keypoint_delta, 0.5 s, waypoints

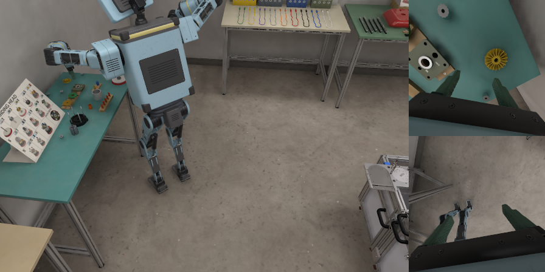R -231 1115 2119, -1 100 -1, 84 1 55, 110. L -960 1231 1912, 0 100 -1, -55 1 83, 74. Base. Camera 2107, -1 70 72, 100 2 0

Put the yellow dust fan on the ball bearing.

R500500500 L442519508520500512479501491 B500500500
